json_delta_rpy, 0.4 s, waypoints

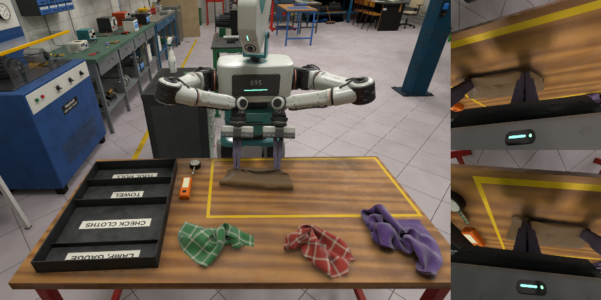R 343 -87 857, 46 -4 -89, 9 100 0, 3. L 354 82 859, 45 -4 -89, 9 100 0, 3. Base. Camera 1299 -106 1535, -85 -2 -53, -1 100 -2

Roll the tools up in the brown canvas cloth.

{"right": {"position": {"x": -2.1, "y": 0.3, "z": -1.8}, "rotation": {"roll": -0.1, "pitch": -1.1, "yaw": 0.0}, "grip": 0.04}, "left": {"position": {"x": -1.1, "y": -0.4, "z": -2.1}, "rotation": {"roll": 0.2, "pitch": -1.0, "yaw": 0.0}, "grip": 0.04}}
